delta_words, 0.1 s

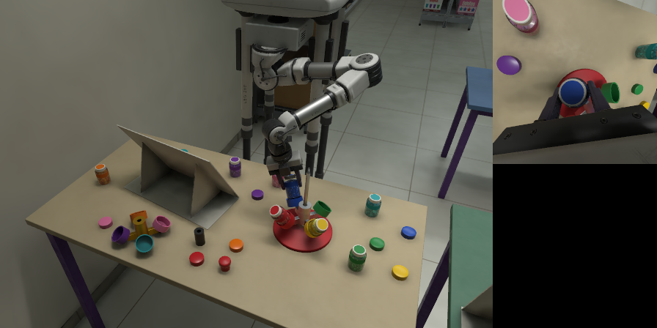R 142 804 974, 29 96 2, 95 -29 -8, 47. Base. Camera 926, -1 59 81, 100 2 0

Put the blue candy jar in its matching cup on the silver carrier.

R right 1 down 4 near 3 tipaway 0 close 10 B500500500
